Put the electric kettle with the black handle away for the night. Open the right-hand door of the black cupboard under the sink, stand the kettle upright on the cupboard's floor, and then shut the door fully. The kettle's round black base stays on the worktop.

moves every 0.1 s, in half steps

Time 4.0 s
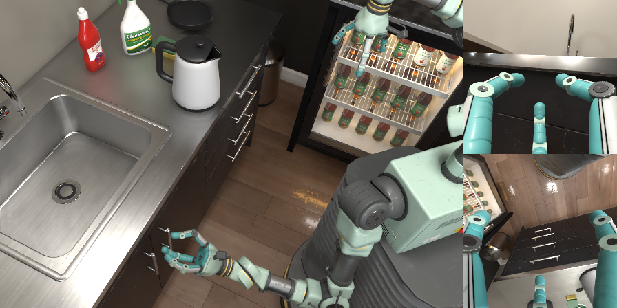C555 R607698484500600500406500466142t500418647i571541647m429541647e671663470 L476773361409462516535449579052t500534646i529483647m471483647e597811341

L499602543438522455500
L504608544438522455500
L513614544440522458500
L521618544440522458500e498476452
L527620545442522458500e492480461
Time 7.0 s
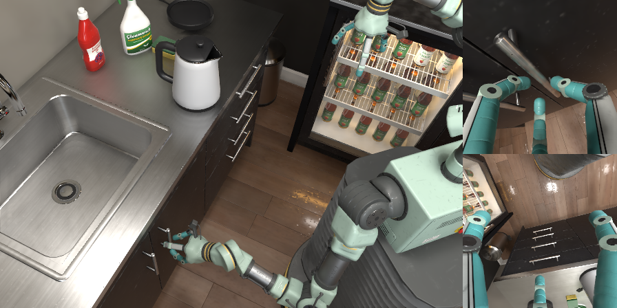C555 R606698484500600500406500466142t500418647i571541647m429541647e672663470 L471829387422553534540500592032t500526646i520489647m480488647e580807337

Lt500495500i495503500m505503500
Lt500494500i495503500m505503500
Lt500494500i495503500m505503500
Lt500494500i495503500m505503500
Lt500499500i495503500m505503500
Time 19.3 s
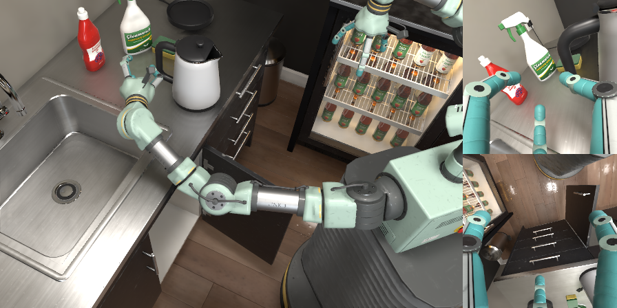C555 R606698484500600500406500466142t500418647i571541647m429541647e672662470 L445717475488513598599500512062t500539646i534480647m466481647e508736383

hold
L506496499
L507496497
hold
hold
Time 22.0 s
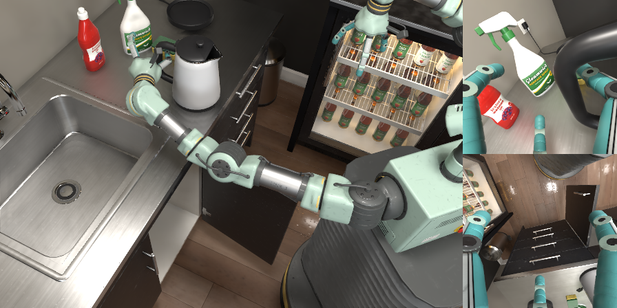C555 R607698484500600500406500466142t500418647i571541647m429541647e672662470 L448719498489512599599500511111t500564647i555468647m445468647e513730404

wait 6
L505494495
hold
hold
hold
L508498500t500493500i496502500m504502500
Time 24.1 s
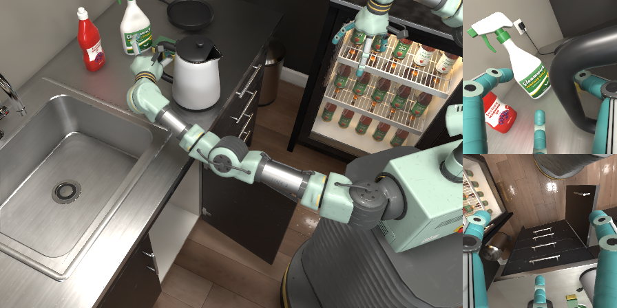C555 R607698484500600500406500466142t500418647i571541647m429541647e672662470 L449720501491513599600500509085t500553647i543475646m457475646e514727407

L512496503t500496500i496502500m504502500
L512496503498502500500t500495500i496502500m504502500
L512498501t500495500i496502500m504502500
Lt500495500i496502500m504502500
L511496498t500495500i496502500m504502500
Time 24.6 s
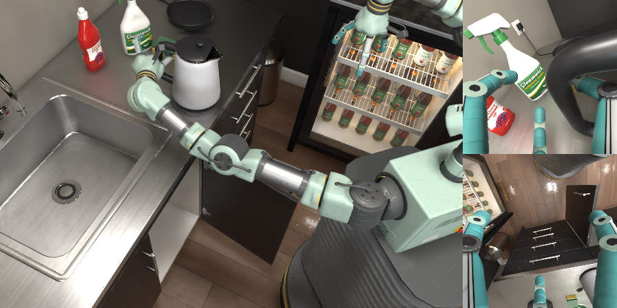C555 R607698484500600500406500466142t500418647i571541647m429541647e672662470 L450720502493514599600500507072t500547647i537479647m463478647e514727408

L511496496t500495500i496502500m504503500
L511496496500502500500t500495500i496503500m504503500
L511496496t500495500i496503500m504503500
L513496499t500495500i496503500m504502500
L513496499500502502500t500495500i496502500m505502500
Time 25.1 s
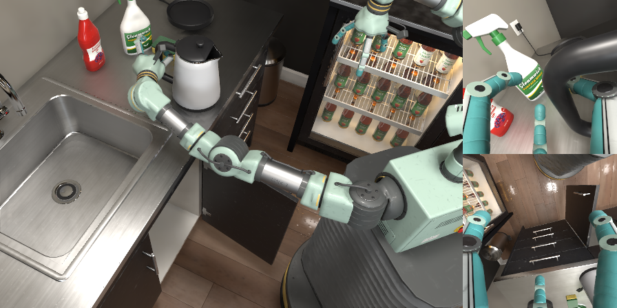C555 R606698484500600500406500466142t500418647i571541647m429541647e672662470 L451720502494514599600500507058t500539647i532482647m468482647e514728408

L513496497t500495500i495502500m505502500
L511496496500502500500t500495500i496502500m504502500
L511496496498502500500t500495500i496502500m504503500
L511496498t500495500i496503500m504503500
L513496497t500495500i496502500m504503500
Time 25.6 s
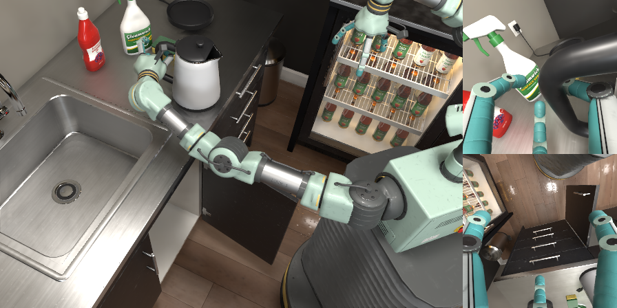C555 R606698484500600500406500466142t500418647i571541647m429541647e672662470 L452720502495515599600500505044t500531647i526485647m474485647e514728407

L510496490t500495500i496502500m504502500
L507496479498500500500t500495500i496502500m504502500
L502496466496498499500t500495500i496502500m504502500
L499494451494496499500t500501500i496503500m504502500
L496496434494494501500t500501500i496503500m504502500
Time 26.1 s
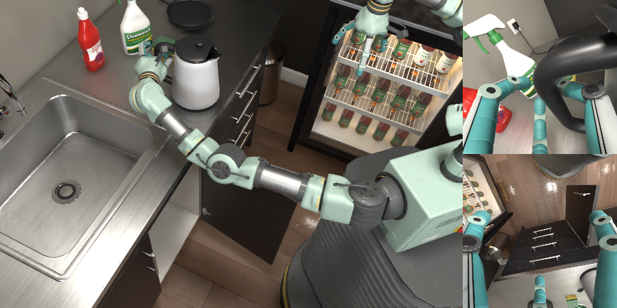C555 R607698484500600500406500466142t500418647i571541647m429541647e672662470 L453720498494517598600500506032t500526647i520488647m480489647e512732402

L493494421492494500500i496503500m504502500
L491496410490492500500i496502500m504503500
L491494404488492499500i495502500m504503500
L491496402488492499500i495502500m505503500
L493496402488492499500i495503500m505502500
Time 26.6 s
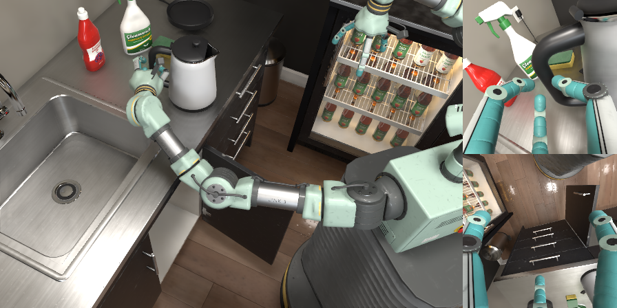C555 R606698484500600500406500466142t500418647i571541647m429541647e672662470 L450720481488524596599500512024t500528647i514492647m486492647e508735385

L505498405486492497500i495503500m505502500
L517498405484494497500i495503500m505503500
L533498407482494496500i495503500m505503500
L542498411480496498500i495503500m505503500
L557498420478496497500i495503500m505503500
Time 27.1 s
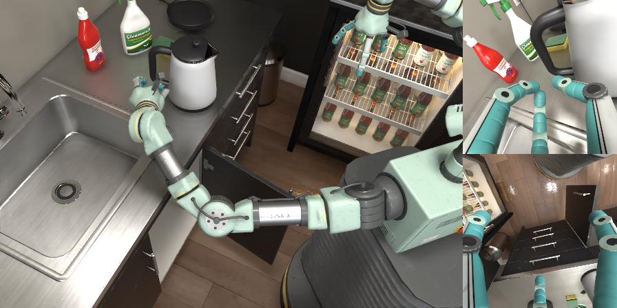C555 R607698484500600500406500466142t500418647i571541647m429541647e672662470 L453721461484535592598500517014t500527647i507496647m492496647e507732363

L569498431478498497500t500492497i492504495m508504495
L581498442479498495500t500496500i497502499m504502499
L587498450480498496500t500495500m503501499
L593494461482500496500t500497501e526424430
L594488472484500497500t500495500i497500499e524442448
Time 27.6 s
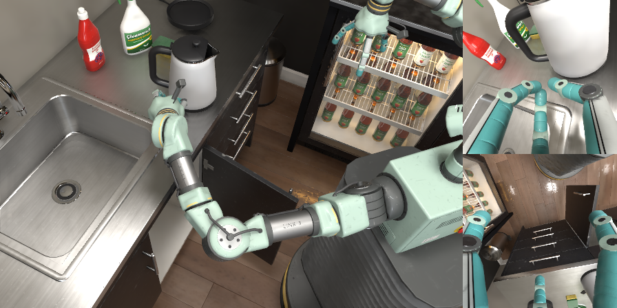C555 R607698484500600500406500466142t500418647i571541647m429541647e672662470 L468721449483548586598500520007t500521646i507498648m493498648e512715341

L586466491492502498500t500495500e514468474
L573446504498500500500t500495500e502490498
L552436514504500501500t500495500
L537434517506500501500t500495500e478548544
L524436513508500500500t500495500e468590577
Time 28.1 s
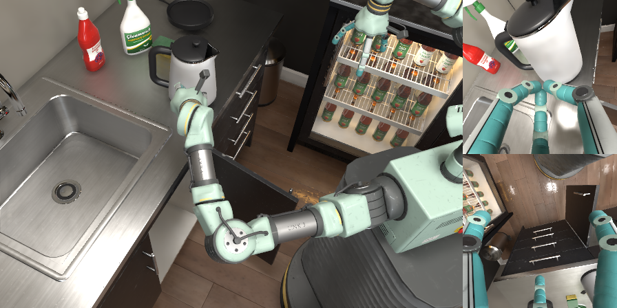C555 R607698484500600500406500466142t500418647i571541647m429541647e672663470 L482712450483550585598500520002t500513646i507498648m493498648e513712340

L519432508508498500500t500495500e462604606
Re496500501 L514426503t500495500e470580614
Re496500499 L512422501503496503500t500495500e479538602
L512424501503496503500t500494500e485506585
L513432499t500490494i485508491m515508491
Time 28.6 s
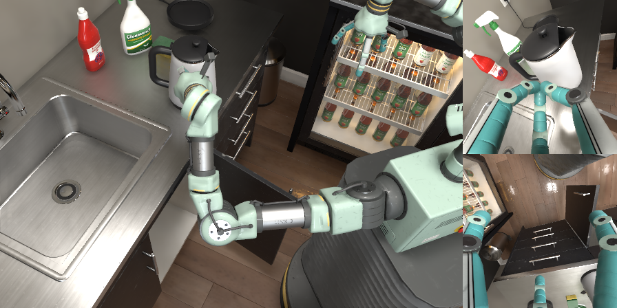C555 R606698484500600500406500466142t500418647i571541647m429541647e672662471 L484698451481547586598500521000t500508648i507496648m493496648e507725359

L509444498t500481488i475514481m525514481
L507460497502498500500t500477484i470517474m530517474
Lt500476484i469518472m531518472
hold
hold
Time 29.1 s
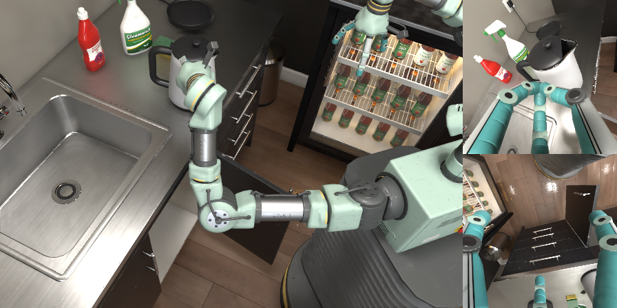C555 R607698484500600500406500466142t500418647i571541647m429541647e672662470 L485691451480546587597500522000t500506646i505498647m495497647e507723365

hold
hold
hold
L500498500
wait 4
L489510502502502500500t500479486i471516475m529516475
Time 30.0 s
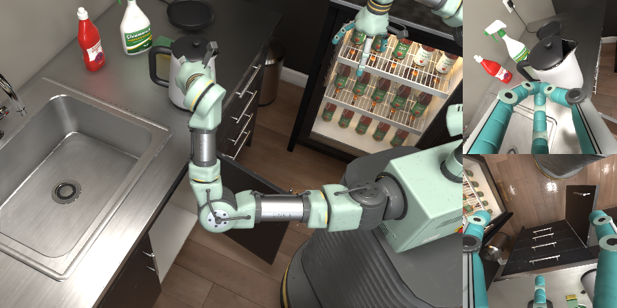C555 R607698484500600500406500466142t500418647i571541647m429541647e672662470 L485691451480546587597500522000t500506646i505498647m495497647e507723365

L472522506506504501500t500496495i488506489m512507489
L453536510512504503500t500519500i517490499m483490499
L442542510514506503500t500538501i529482500m471483500
L436546510516506503500i528483502
L436548512516506503500t500523500i524486501m476486501
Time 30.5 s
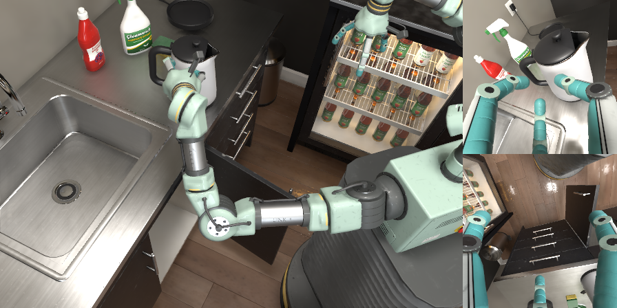C555 R606698484500600500406500466142t500418647i571541647m429541647e672662470 L475698454483539590598499519051t500538647i527484647m473485647e507729361

L435548514516506503500t500508499
L437550517516506503500
L440548521516508503500e503556552
L440546530516508502500
L446542539514506501500
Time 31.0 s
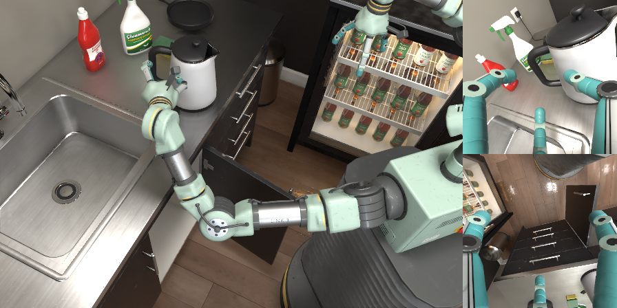C555 R607698484500600500406500466142t500418647i571541647m429541647e672662470 L462708458488529595599499513075t500546646i540477647m461478647e508739367

L448538548514506503500
L453534553514506503500
L457532556516506503500
L462528553514504503500
L470522544512504503500
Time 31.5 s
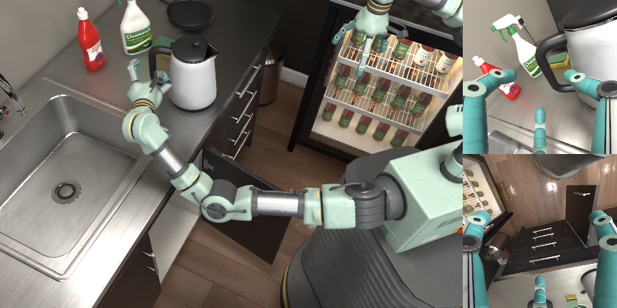C555 R607698484500600500406500466142t500418647i571541647m429541647e672662470 L451716469492518598600500508076t500546646i540477647m460477647e509742383

L481512529
hold
hold
L504496499
hold
hold
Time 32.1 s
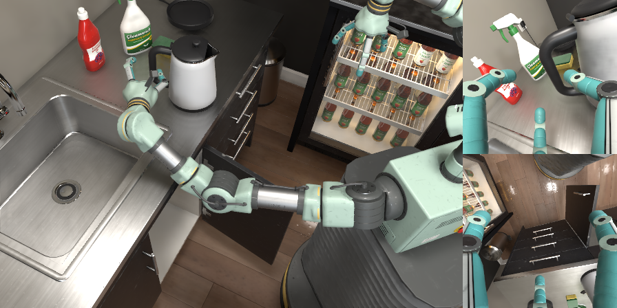C555 R607698484500600500406500466142t500418647i571541647m429541647e672662470 L449718472493516599600500507076t500546646i540477647m460477647e509741388

L509500516
L513504534498498500500
L513506550
L508506557498498500500
L499508559498498500500
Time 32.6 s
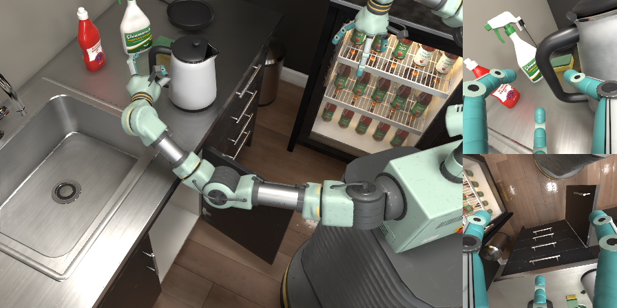C555 R607698484500600500406500466142t500418647i571541647m429541647e672662470 L450719479492516598600500508076t500546646i540477647m460477647e510741392

L493508560
L490508555498498500500
L491504549
L493504539
L497502530
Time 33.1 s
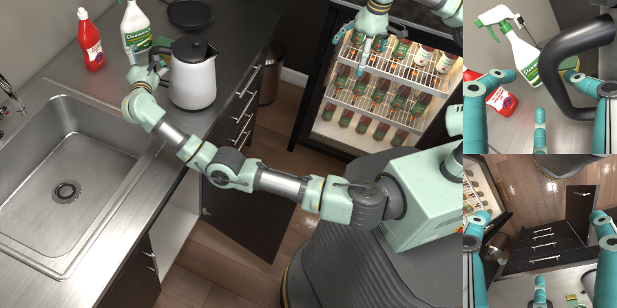C555 R606698484500600500406500466142t500418647i571541647m429541647e672662470 L447721490492517598600499509076t500546646i540477647m460477647e512733403

L500500518
L502498511
L503496505500498502500
hold
L507496497
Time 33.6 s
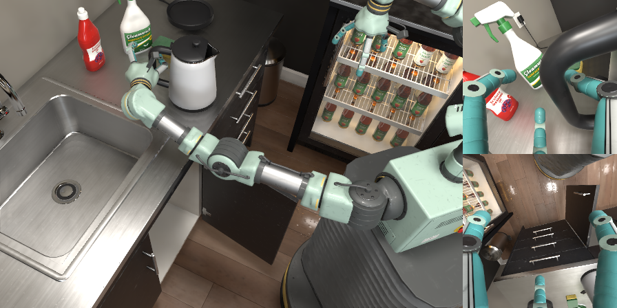C555 R607698484500600500406500466142t500418647i571541647m429541647e672662470 L446722494491518598600500509076t500546646i540477647m460477647e513729406

hold
hold
hold
L507496497t500495500i496502500m505502500
L510494500
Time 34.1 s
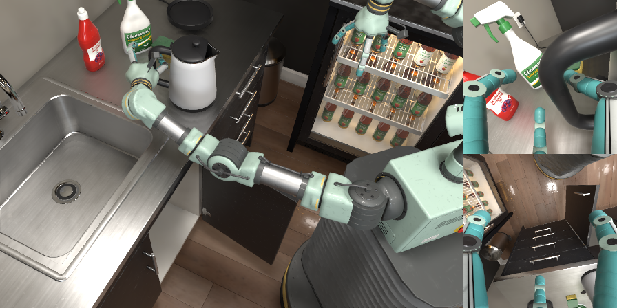C555 R607698484500600500406500466142t500418647i571541647m429541647e672662470 L446722494491518598600500509072t500544646i538478647m462478647e513730406

L512496503500502500500t500495500i496502500
L514496503t500495500i496503500m504503500
L514496503t500495500i496503500m504503500
L514496501500502500500t500495500i495503500m504503500
L514496501t500495500i495502500m505503500
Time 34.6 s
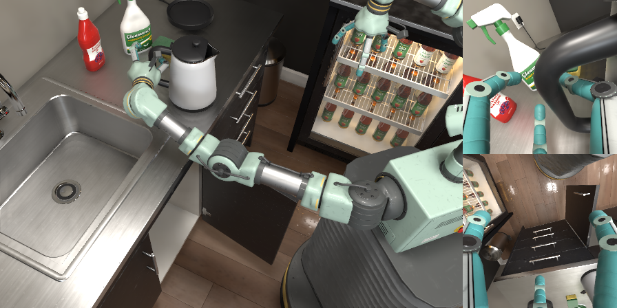C555 R607698484500600500406500466142t500418647i571541647m429541647e672662470 L448722495492518598600500508057t500536647i532482647m468482647e513731406

L512496501500502500500t500495500i495502500m505503500
L514496503500502500500t500495500i495503500m505503500
L514496503500504500500t500495500i495503500m505503500
L514496501t500495500i495503500m505503500
L513496499t500495500i495503500m505503500
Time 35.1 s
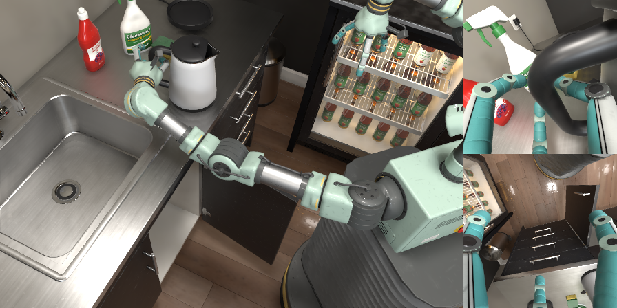C555 R607698484500600500406500466142t500418647i571541647m429541647e672662470 L450722496494518598600500506041t500528646i525485647m476486647e514731407

L513496497500502500500t500495500i495503500m505503500
L513496497t500495500i495503500m505503500
Lt500495500i495503500m505503500
Lt500495500i495503500m505503500
Lt500495500i495503500m505503500
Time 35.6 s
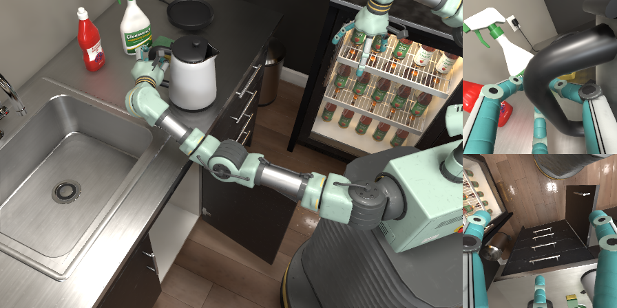C555 R607698484500600500406500466142t500418647i571541647m429541647e672662470 L451722496495518598600500505025t500521646i518489647m483490647e514732406

L507496497t500495500i495503500m505503500
Lt500495500i495503500m505503500
Lt500495500i495503500m505503500
Lt500495500i495503499m505503499
Lt500495500i495503499m505503499
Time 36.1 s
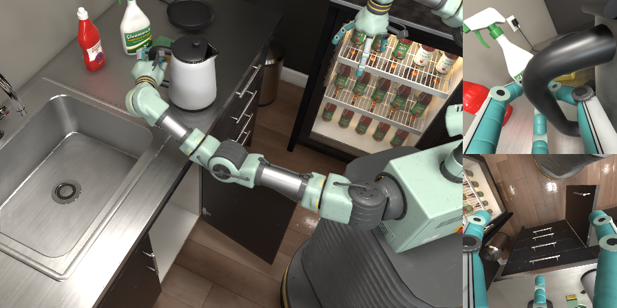C555 R607698484500600500406500466142t500418647i571541647m429541647e672662470 L451722496495518598600500505009t500513647i511494647m490494647e514733406

Lt500495500i495503500m505503500
Lt500501500m504502500
L507496495t500501500i496502500m504502500
Lt500498499i498501499m502501499
Lt500491496i491505494m509505494
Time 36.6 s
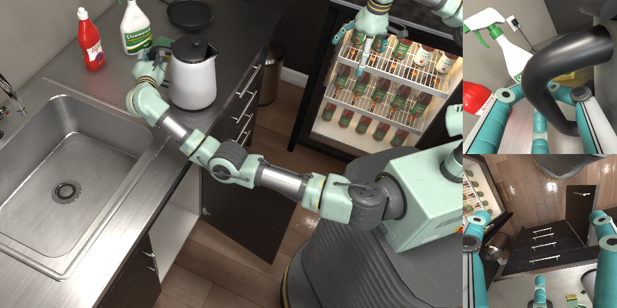C555 R606698484500600500406500466142t500418647i571541647m429541647e672662470 L451722496495518598600500505002t500511647i507496647m494497647e514733406

Lt500483491i482510486m518510486
Lt500477486i473515477m527515477
Lt500477486i473514477m527515477
hold
L502496490t500479486
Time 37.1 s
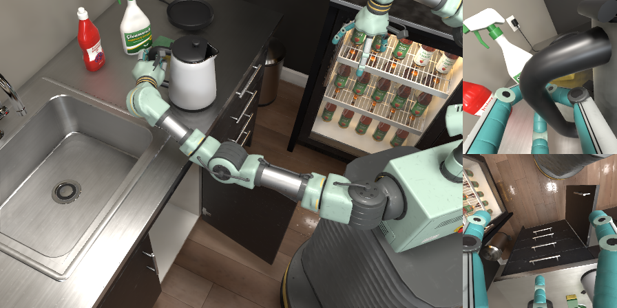C555 R607698484500600500406500466142t500418647i571541647m429541647e672662470 L451722496495518598600500505000t500507645i505498645m495498645e514733406

L502494482498498500500
L501494467496498499500
L503494451494496499500
L502494435492494500500
L503494423490492500500
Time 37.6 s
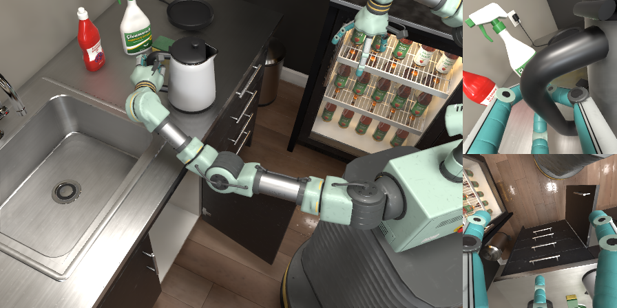C555 R606698484500600500406500466142t500418647i571541647m429541647e672662470 L451722488492522597600500508000t500507645i505498645m495498645e512737400

L505492413488490499500
L510492408484492498500
L515494405482492498500
L523494407480492496500
L533496409479492495500
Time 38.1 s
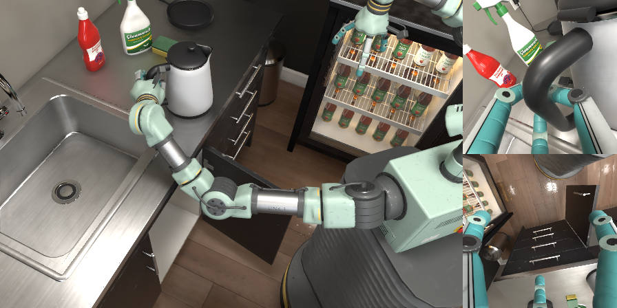C555 R607698484500600500406500466142t500418647i571541647m429541647e672662470 L452722470485533593599500515000t500507645i505498645m495498645e509742383

L542494413477492495500
L553494418474492496500
L564494426474492496500e497472411
L574494435477494495500e501466414
L582494445479496495500t500485491i479511485m521512484e505466421
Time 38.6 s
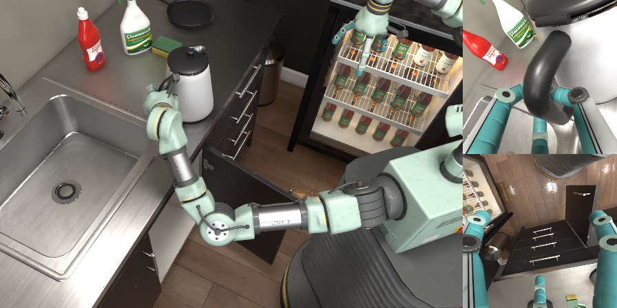C555 R606698484500600500406500466142t500418647i571541647m429541647e672662470 L463722454481549585598500521000t500507645i505498645m495498645e508738362

L587492458480500496500t500491495i486507491m514508491
L592488472484504497500t500492496i488506493m512507492
L591476488492506498500t500489494i485508490m515509489
L581458504504508499500t500486492i482510487m519510486
L566434515514508501500t500484490i479511484m521512483
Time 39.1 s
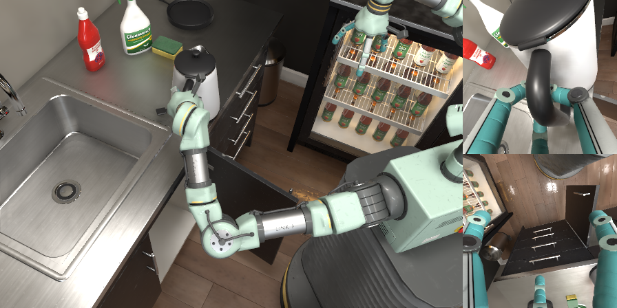C555 R607698484500600500406500466142t500418647i571541647m429541647e672662471 L480718451484554582598500519000t500507645i506498645m495497646e509731352

Re493502496 L551416520520506502500t500482489i476513481m524513481e497470503
L535408516520504502500t500480487i474514478m526515478e492480525
L525400506516500503500t500479486i473514477m527515477e490490545
Re494500499 L520398494512498503500e490492553
L517404487e489488557
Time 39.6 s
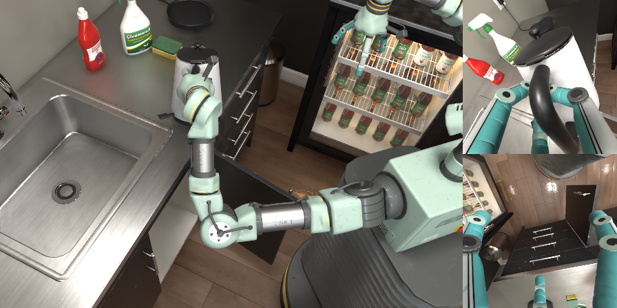C555 R606698484500600500406500466142t500418647i571541647m429541647e672662470 L486701454484545588598500518000t500507645i505498645m495498645e508727356

L515420487506498501500
L510434490504498501500
L508448494
L507464495504498499500
hold
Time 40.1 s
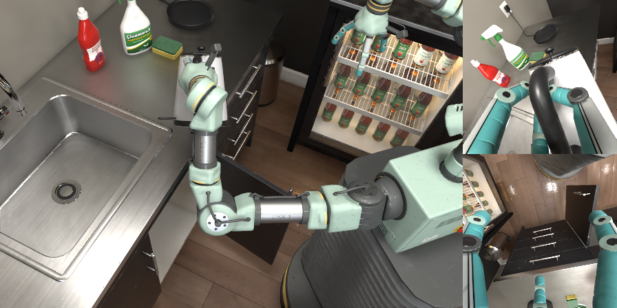C555 R606698484500600500406500466142t500418647i571541647m429541647e672662470 L487692453483544588598501519000t500507645i505498645m495498645e507724364

L505486495
hold
L506488493
hold
hold
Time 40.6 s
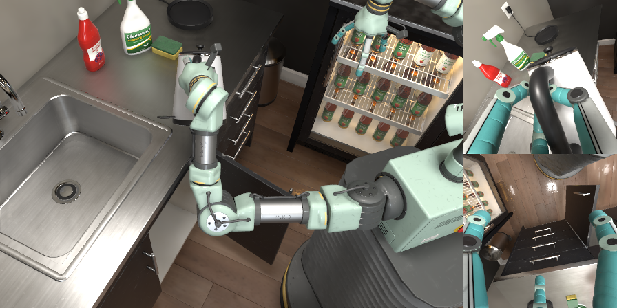C555 R606698484500600500406500466142t500418647i571541647m429541647e673662470 L487691452482543588598501519000t500507645i505498645m495498645e507724363

hold
hold
hold
L525492491500502498500
L546494488502506498500
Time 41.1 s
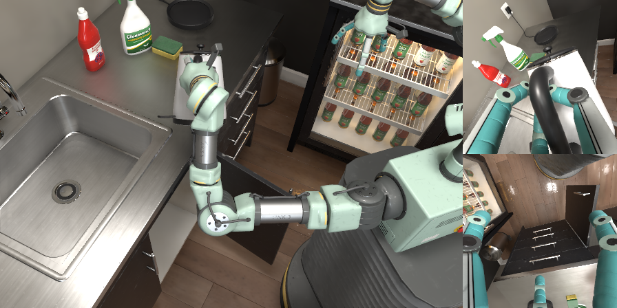C555 R606698484500600500406500466142t500418647i571541647m429541647e673662470 L488691452483543589598500519000t500507645i505498645m495498645e507724363

L578496483502510498500
L600500482502512498500
L619512482500514498500e509490441
L623526482498514498500e518476420
L606542485497512497500e534448393
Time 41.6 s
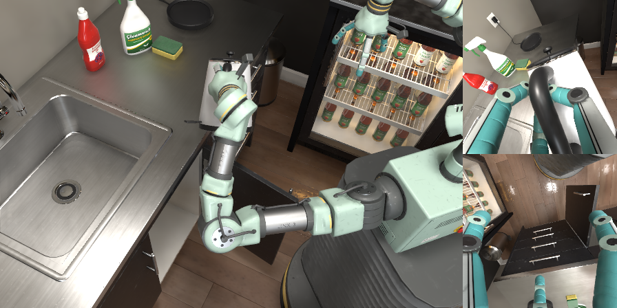C555 R607698484500600500406500466142t500418647i571541647m429541647e672662470 L509695450490543590599500511000t500507645i505497645m495498645e509722352

L583550486497510497500e539432388
L564556488496508499500
L551572481496508499500
L541592470
L527608453
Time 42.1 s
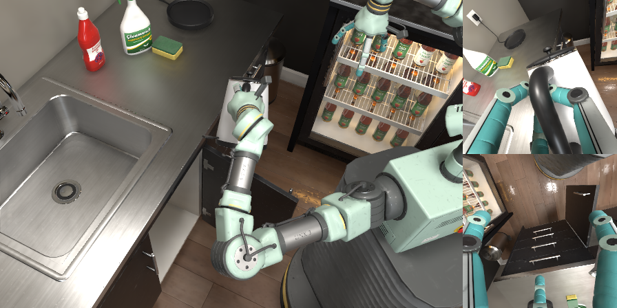C555 R606698484500600500406500466142t500418647i571541647m429541647e672662470 L521712447495545589600501505000t500507645i505497645m495498645e517710330

L514612438498500498500
L501606424498498498500
L490602418498496498500e563506418
L480596414498494498500e565512422
L475592408497492497500e563524430
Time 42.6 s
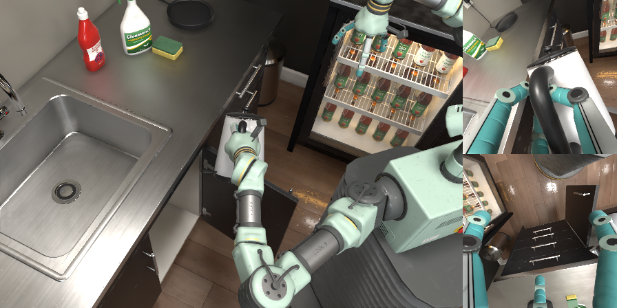C555 R606698484500600500406500466142t500418647i571541647m429541647e672662470 L519735431493546589600500508000t500507645i505497645m495498645e531708311

L472584406497488497500
L470578403497486497500
L472570406498486498500
L473562412498486500500
L478550425498488500500
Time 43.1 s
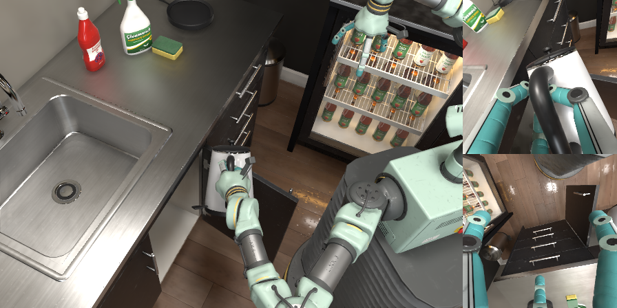C555 R606698484500600500406500466142t500418647i571541647m429541647e672662470 L512752412485547587599500517000t500507645i505497645m495498645e546715297

L483538439496490499500
L491522459
hold
L502496490
L503492497500500498500
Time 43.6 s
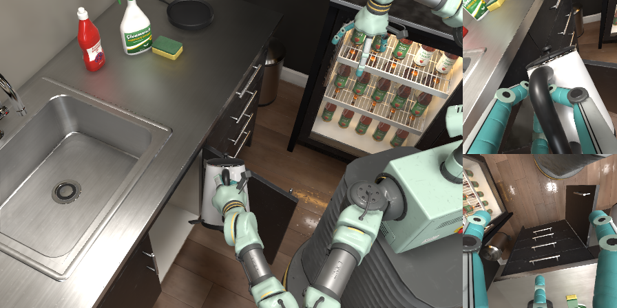C555 R606698484500600500406500466142t500418647i571541647m429541647e672662470 L510757406482548586598500520000t500507645i505497645m495498645e552719293

hold
hold
hold
hold
hold
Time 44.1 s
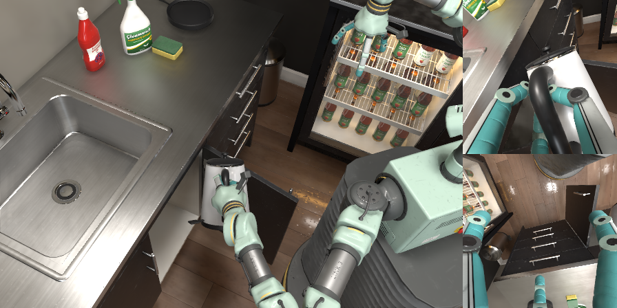C555 R606698484500600500406500466142t500418647i571541647m429541647e672662470 L510757406482548586598500520000t500507645i505497645m495498645e552719292

L504490499
hold
L502490500
hold
hold
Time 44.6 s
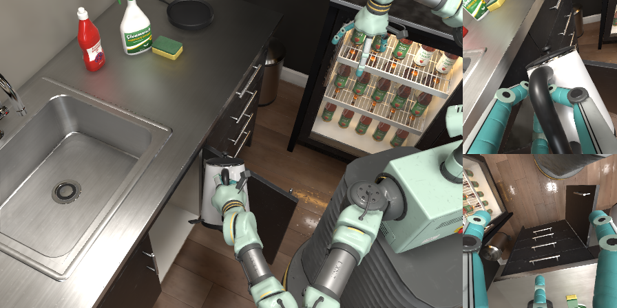C555 R606698484500600500406500466142t500418647i571541647m429541647e672662470 L510757406482548586598500520000t500507645i505497645m495498645e551719293

hold
L505492497
R504502499 L505496497e498506502
R504510499e493520503 L505504497e500516500
R504524499e493532503 L505518497e498528500
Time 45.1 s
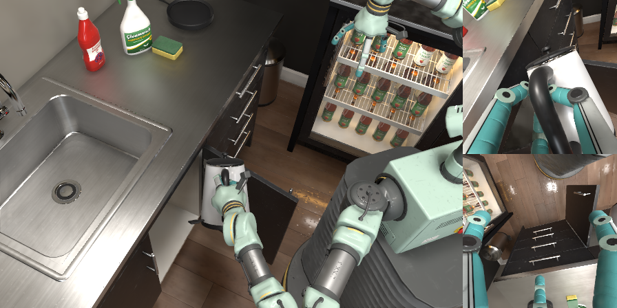C555 R606699484500600500406500466142t500418647i571541647m429541647e672663470 L510758406482548586598500520000t500507645i505497645m495498645e551720293

R505540497e494546501 L503532497e498542502
R505552497e496554501 L502546498e498552502
R505562497e497562505 L504556499e498558502
R504560499e497562503 L504554499e498558502
R504556499e496558501 L504550499e498556502
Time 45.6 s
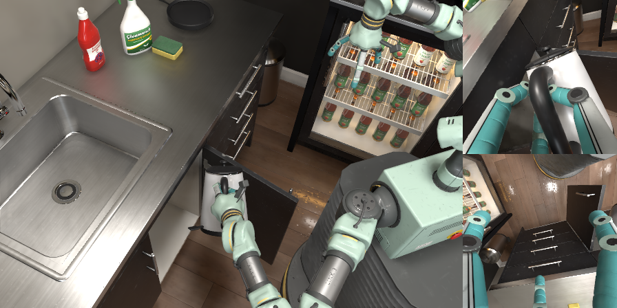C555 R606711484500600500406500466142t500418647i571541647m429541647e672673472 L510770406482548586598500520000t500507645i505497645m495497645e551730293

R504552499e494556499 L504546499e498554502
R505552497e494556499 L505546497e498554502
R505550497e494556499 L505544497e500552502
R505552497e494556499 L503544497e498552502
R504552499e494556499 L502546498e498554502
